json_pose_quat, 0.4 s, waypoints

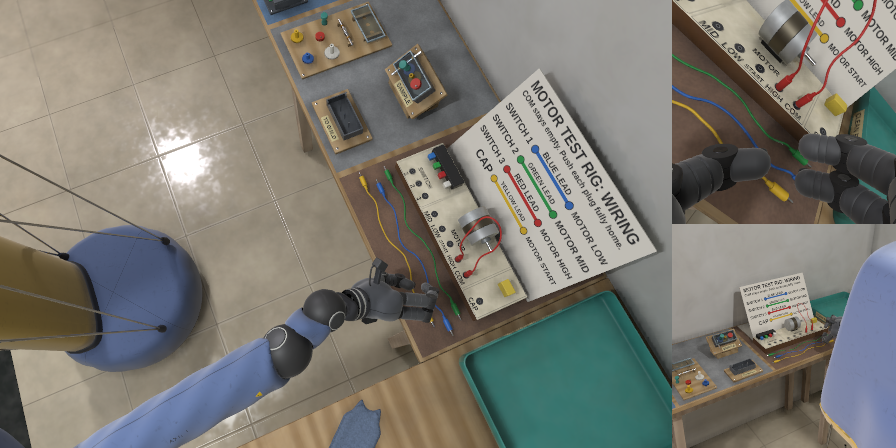R 877 -478 95, 79 -7 -61, 37 -74 56, 20, tips 0 -22 159, 15 21 160, -15 20 160. Base. Camera 654 -549 1081, 11 27 -96, 92 -39 0
{"arm": {"position": [0.877, -0.478, 0.095], "rotation": [0.187, 0.843, 0.307, 0.399], "gripper": 0.020, "thumb": [0.000, -0.022, 0.159], "index": [0.015, 0.021, 0.160], "middle": [-0.015, 0.020, 0.160]}, "base": [0.000, 0.000, 0.000]}

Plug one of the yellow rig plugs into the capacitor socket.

{"arm": {"position": [0.883, -0.507, 0.077], "rotation": [0.181, 0.751, 0.594, 0.223]}, "base": [0.000, 0.000, -0.001]}
